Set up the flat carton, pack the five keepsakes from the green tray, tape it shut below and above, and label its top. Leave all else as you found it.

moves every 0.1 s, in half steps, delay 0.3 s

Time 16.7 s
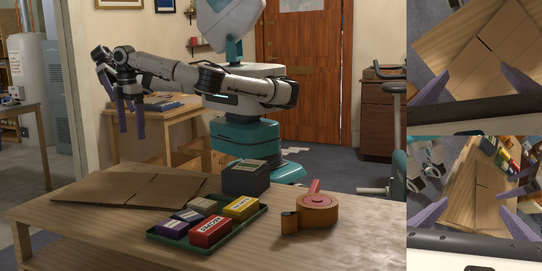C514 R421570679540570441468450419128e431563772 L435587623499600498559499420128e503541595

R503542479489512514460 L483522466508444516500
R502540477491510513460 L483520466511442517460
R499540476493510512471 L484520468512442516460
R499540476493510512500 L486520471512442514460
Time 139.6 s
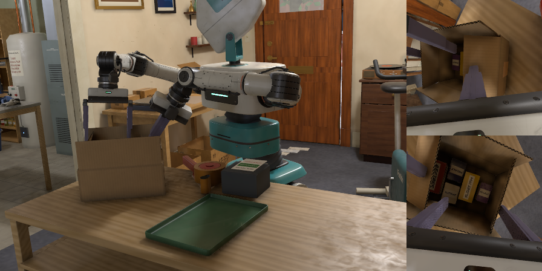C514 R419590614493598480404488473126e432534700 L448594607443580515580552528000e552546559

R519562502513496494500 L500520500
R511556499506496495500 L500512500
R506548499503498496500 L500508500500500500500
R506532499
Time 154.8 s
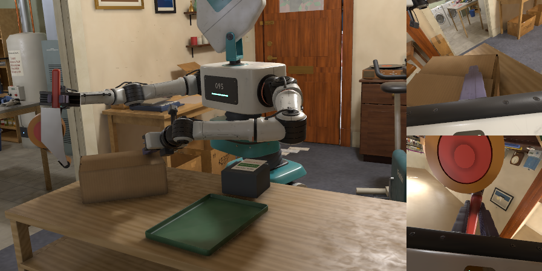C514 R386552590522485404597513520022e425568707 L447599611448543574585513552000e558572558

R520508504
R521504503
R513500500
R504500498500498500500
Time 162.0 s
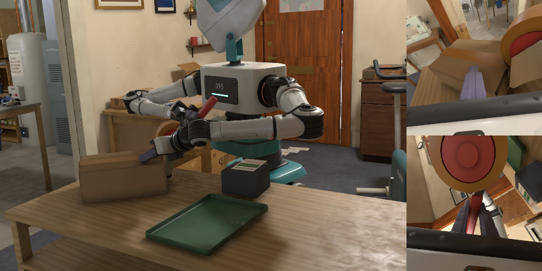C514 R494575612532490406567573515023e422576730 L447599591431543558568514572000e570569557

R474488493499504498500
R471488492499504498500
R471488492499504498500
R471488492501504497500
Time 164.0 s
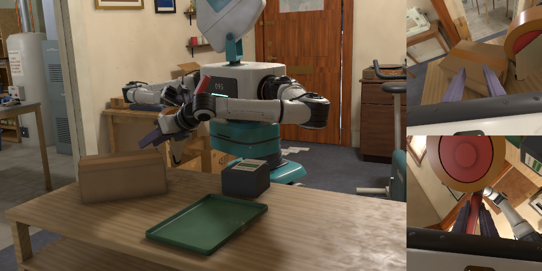C514 R495555617554492416573555541022e421564739 L456581580436554554568508573052e574558557

R489538546487460546500e499496485 L572464433489508478500
R486554536482466549500e498492487 L563480447489510481500
R484564526477470553500 L554492460489512483500
R480572519475474554500 L548502470490512485500
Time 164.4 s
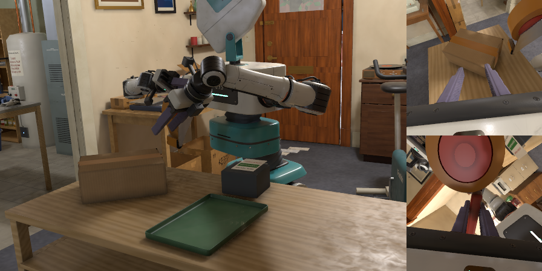C514 R496552630582509443538566565022e421562738 L471569564449569551571500571052e573549557

R478574515475476554500 L543508474488510486500
R482572513476474556500 L539512483488510488500
R483570511478474555500 L533516490488512490500
R483568506480474554500 L530522497488512490500
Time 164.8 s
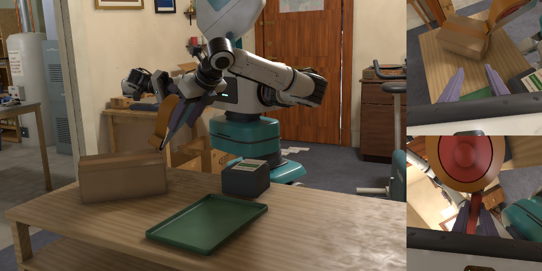C514 R492567636584535458494583556022e420560735 L483567555462578549576497565052e570545558

R481566503480472554500 L524526504488512490500
R483566502484470554500 L521530507487510491500
R486562498486468554500 L520534513488510493500
R487560497490464552500 L517538521488512493500
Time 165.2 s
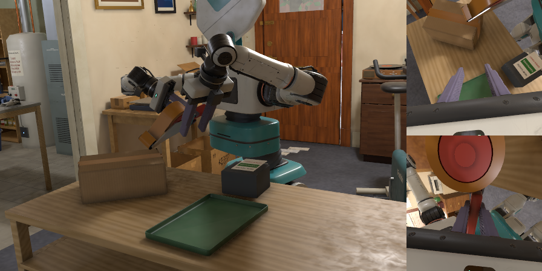C514 R489581637573559466454580540022e420557731 L490570553471584545580496559052e571545558

R489558496496462551500e514464442 L514544529488512493500
R491554495501460548500e521462429 L511550537488512493500
R495548494507460546500e529466419 L508554543486512494500
R496544493512458543500e539466412 L502556550486514494500
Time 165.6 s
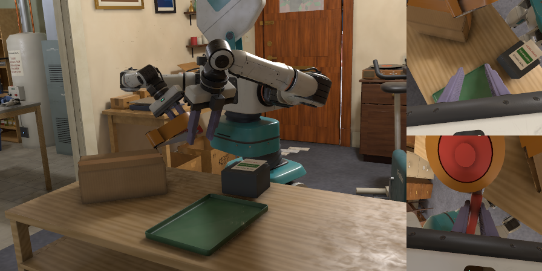C514 R486595637552582477419556516022e422551721 L494578556480590539585497552052e574546558

R498542492516458541500 L501558553486514494500
R498538492517458539500 L500560554486512494500
R498540492516462537500 L499556552487512495500
R498552492510474524500 L498536537492508497500
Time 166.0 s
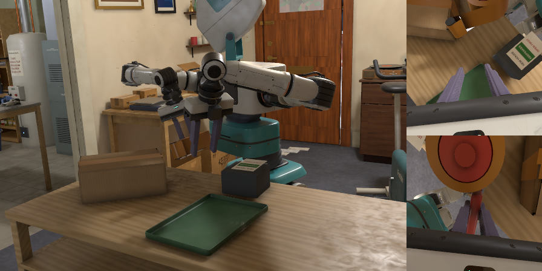C514 R485608636520598500403519486022e432542696 L495591568489595529590498543052e577550558

R499564494503486512500 L500518518496504497500
R501554497 L499506507
R502532499 L499502503
R503514501
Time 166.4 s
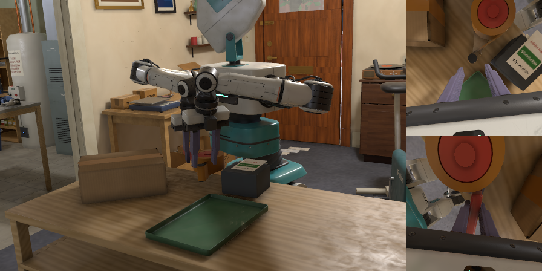C514 R485618634495599514407500464022e441541683 L495601577494598521593498537052e575551557

hold
hold
R500498500
hold
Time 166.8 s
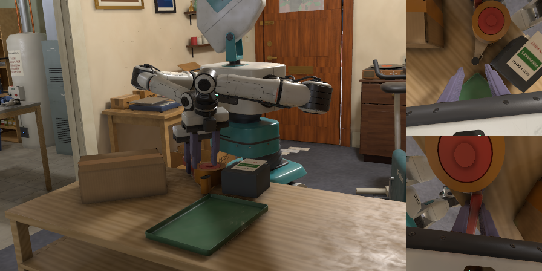C514 R485626634494599513407499462022e441545682 L495602577494598520593498536052e575551557

hold
hold
R500498500
hold
hold
hold
R500498500500500500526
R500500500
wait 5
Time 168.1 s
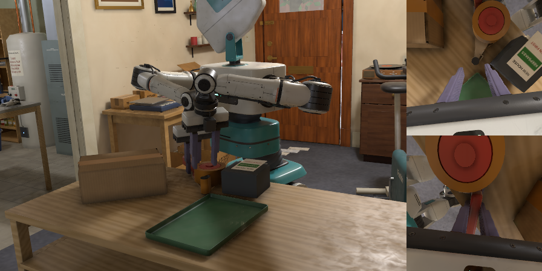C514 R485626634494599513407499462022e441545682 L495602577494598521593498536052e575551557

hold
hold
hold
hold
R501482497
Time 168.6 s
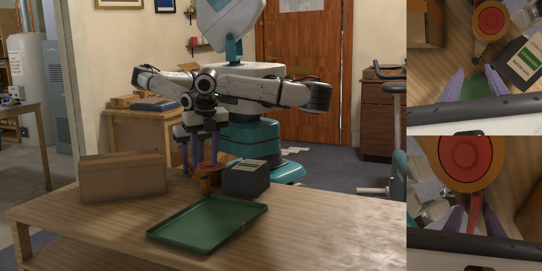C514 R485626634494599513407499462048e441545682 L495602577494598521593498536052e575552557

R504456494502500499482
R508442494495492494500 L497498508502500504500
R513442500485480483500 L495496522504500505500
R520458508477470476500 L495494536507500505500
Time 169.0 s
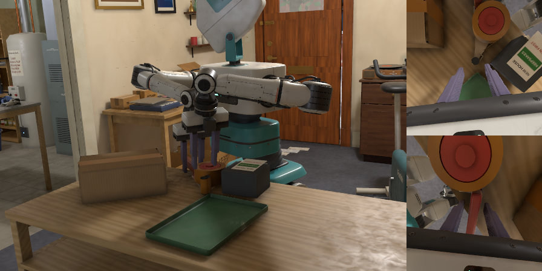C514 R485621633494599513407500462048e442543682 L495602577494598521593498536052e575552557

R522480514472462469500 L493492544509498509500
R522492518469458468500 L494492547509498509500
R519492520465458470500 L492494548509500509500
R516490519464458473500 L492496546508500507500
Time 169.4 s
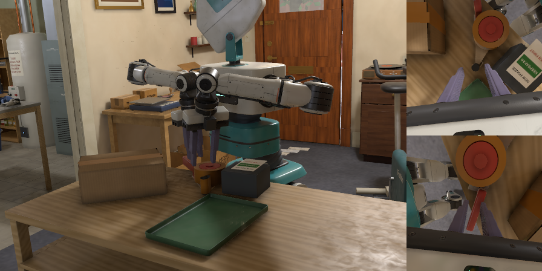C514 R489612634510599497418506442030e433543693 L494601584489596525593501537052e576552557

R513486518464458476500 L493496544508500507500
R509484518461458479500 L493498541507500505500
R505482520458460483500 L493502539506500504500
R502480521457460485500 L491504540506500504500
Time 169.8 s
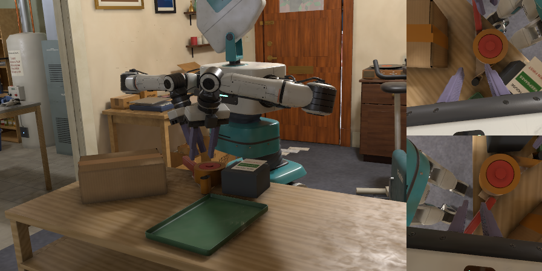C514 R492610638531593479440502420030e425552708 L493600594484594530593504537052e577553558

R498478523455460486500 L493504541
R495476522454462487500 L493504541502500504500
R492474524451462491500 L491506540e488490499
R490472525450464493500 L493508539e478494500
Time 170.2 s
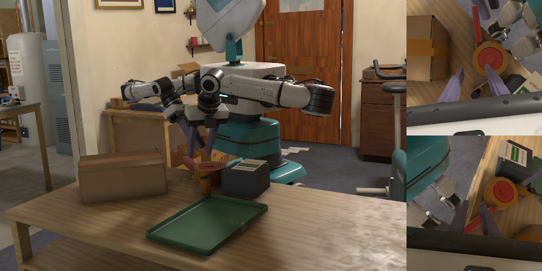C514 R493605643551578463466479408030e421565728 L491600603481592534593505537052e577553557

R488472526450466493500 L493510539e475498499
R487468529448468494500 L493514539499500498500
R485464529446470495500 L491514540498500496500
R484462530445472496500 L492516542495500494500
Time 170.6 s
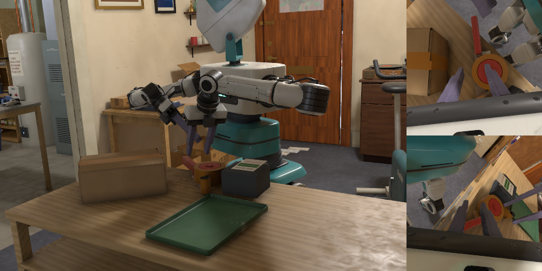C514 R491598650569555453491443419030e425578752 L489602613480592534593506537052e572552557

R483458533443474497500 L492520542492500493500
R485448534443476497500e521514534 L491522545490502489500
R493438532444478499500 L489522546487502486500
R497444526453484501500 L490520538486500489500
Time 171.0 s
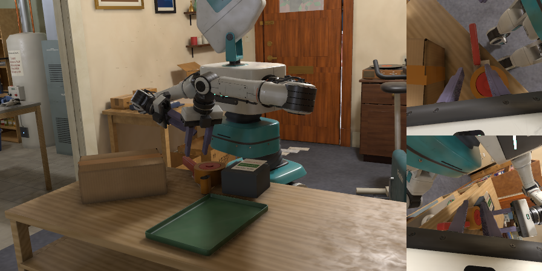C514 R487590658581532451503414449030e431585764 L487606622484594530593504537052e561551557

R499458521467488501500 L494514529489500492500
R501474511480492501500 L499508516493500495500
R502490504 L500504504
hold
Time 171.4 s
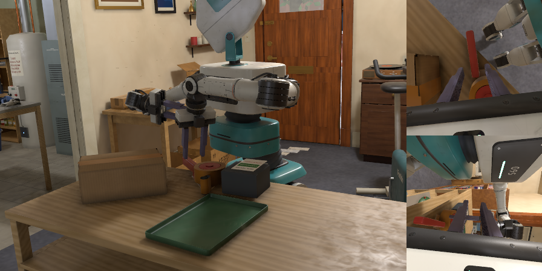C514 R486578664587515453508402483030e434587767 L485610631493597521593499536052e544547561

hold
R500500500
hold
hold
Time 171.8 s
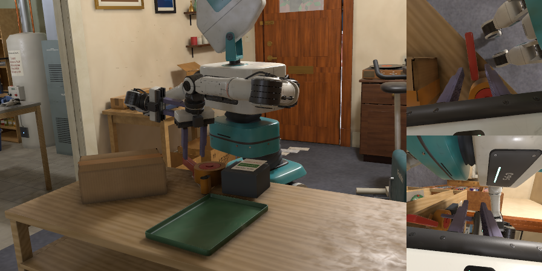C514 R486577664588514454508401486030e434587767 L485611632494598520593499536052e542547562

R501500502
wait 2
L499504503
L496522506
L495542512500502500500
L493550512e482518504
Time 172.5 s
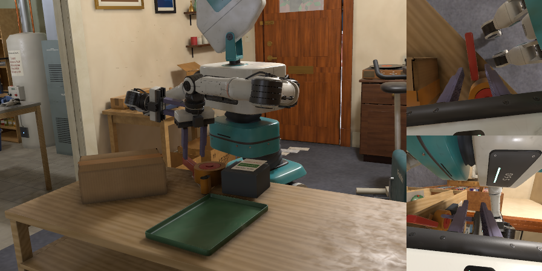C514 R486577665588514454508401486030e434587767 L485611632494598520593499536052e542547562

L492548511e486516503
L494542510
L497534508
L497520504
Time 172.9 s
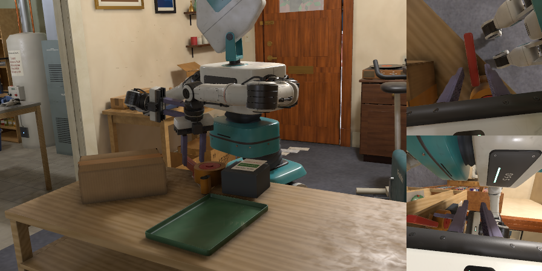C514 R486577665588514454508401486030e434587767 L484620634494598520593498536052e538551563

L500506500
hold
L500500500500500500460
L500500500500500500460
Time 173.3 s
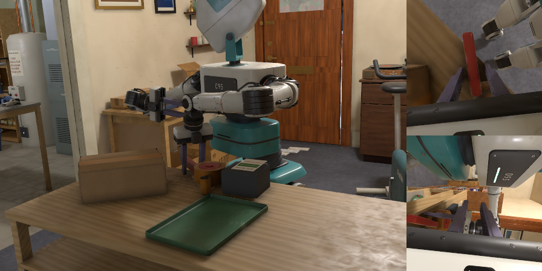C514 R486577665588514454508401486030e434587767 L483626635494598520593499536052e536553563

L500500500500500500460
hold
L500500500500500500460
L500500500500500500476
hold
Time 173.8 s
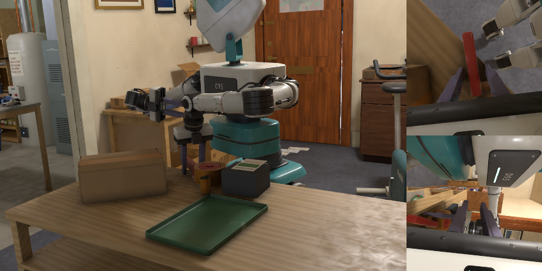C514 R486577665588514454508401486030e434587767 L483626635494598520593499536035e537553563

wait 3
L500468500
R502498499 L501434497
R509488491498502501500 L499410485500504504500
R518474478495506504500 L495400467502510513500
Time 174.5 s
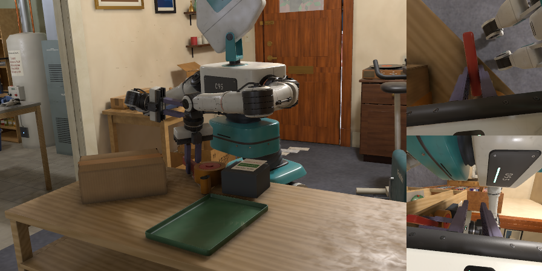C514 R486577665588514454508401486030e434587767 L484626636494598520593498536022e537553563

R535450458493510508500 L491404436503518523500
R551432440490514512500 L490416407503524534500e617498476
R559434429488514512500e462472427 L501434388501528538500
R563448429489514510500e466464421 L514448379497528535500
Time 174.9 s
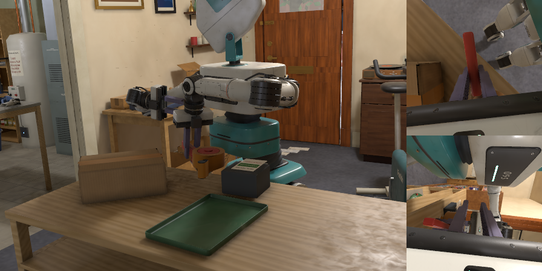C514 R489572661586515451510401488030e432586763 L483605630487596523595506531022e549547560

R566470430490512507500e473466418 L532466379496526529500
R565492433492508506500e479470417 L551484381493524521500
R562514436e485476420 L569502390489520514500
R561534439498504501500 L582514400486518507500
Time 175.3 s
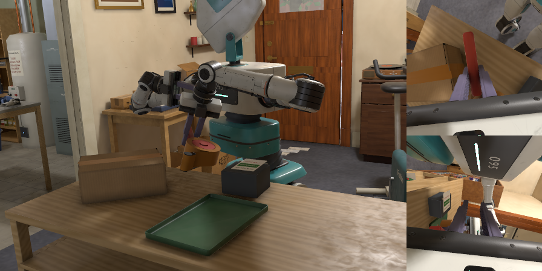C514 R502560645579518442518402494030e424579745 L484592605466589530594533511022e580553558

R558548445499502498500 L595524409485518501500
R557556452501500497500 L607530419486516494500
R552566457505498496500 L612534429488514488500
R549572460505496496500 L616536436486514485500
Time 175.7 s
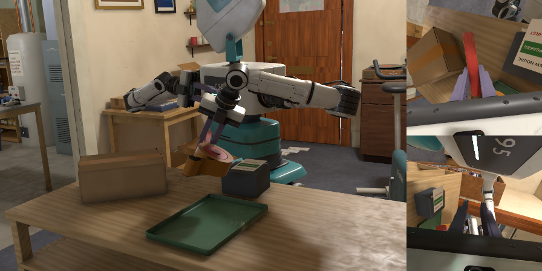C514 R515563633577518439520402496030e422576731 L498592584461587531590542496022e598557563

R546578462506494495500 L623540446485514478500
R543584465508492494500 L631542454488514475500
R541588471508492494500 L634540461489514472500
R540588473508490494500 L634538468489516470500e535504530
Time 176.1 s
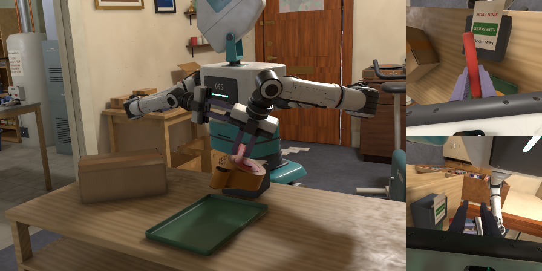C514 R527576623579516442517402495030e425581716 L522600567469591528592536482022e613559571

R538588477509490491500e524542486 L633536471490516467500e528506529
R535584481509490491500e554566487 L625540472490514467500e528502529
R522558485507494496500e552566497 L584552481491510478500
R512530492504498498500e525530497 L542562490494506487500
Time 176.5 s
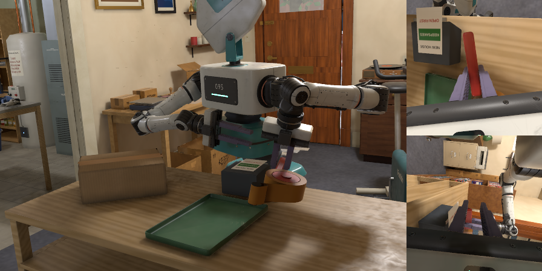C514 R537595616584515449512401491030e435598708 L552610559491597524594516471022e623559580

R503510496 L515552495
L503534496
L497514499
hold
